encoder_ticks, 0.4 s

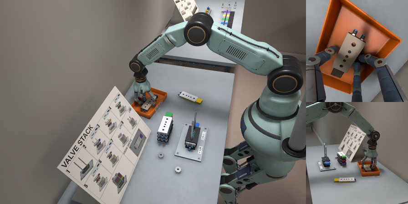R joints 2 53 72 1 49 9, 594 -24 22, -3 1 -100, 98 -21 -3, 43, tips 0 -62 147, 12 6 146, -11 6 146. Torso joints 282. Base. Camera 208 827 887, 27 -68 -68, -95 -31 -6
2076,2654,2865,2060,2608,2149,43,0,-62,147,12,6,146,-11,6,146,282,0,0,2048

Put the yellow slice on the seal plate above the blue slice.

2077,2635,2863,2060,2629,2149,43,0,-62,146,12,7,146,-11,6,146,282,0,0,2048
